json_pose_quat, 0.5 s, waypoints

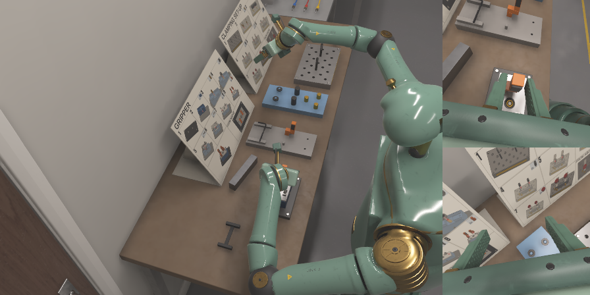R 579 -515 240, 57 -30 -76, -48 -88 -1, 90. L 400 -93 113, -1 -71 -71, -100 1 0, 29. Base. Camera 244 732 1219, 27 -59 -76, -94 -33 -7
{"right": {"position": [0.579, -0.515, 0.240], "rotation": [0.080, 0.910, -0.232, 0.334], "gripper": 0.090}, "left": {"position": [0.400, -0.093, 0.113], "rotation": [0.271, 0.649, -0.657, 0.269], "gripper": 0.029}, "base": [0.000, 0.000, 0.000]}

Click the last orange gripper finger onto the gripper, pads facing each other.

{"left": {"position": [0.401, -0.091, 0.154], "rotation": [0.270, 0.652, -0.655, 0.271], "gripper": 0.065}}
